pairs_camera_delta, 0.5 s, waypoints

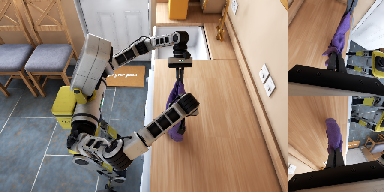R 154 77 912, 2 24 97, -100 5 1, 4. L 175 -69 1030, 2 97 25, -100 1 4, 5. Base. Camera 1998, -4 -64 -77

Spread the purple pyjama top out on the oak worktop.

R: position x=-15 y=-35 z=-67 rotation rx=+8.6 ry=+1.2 rz=+1.2 grip=+1 | L: position x=-18 y=-72 z=-33 rotation rx=-8.1 ry=+0.0 rz=+0.2 grip=-1 | base forward=+0 left=+0 turn_left=+0.0
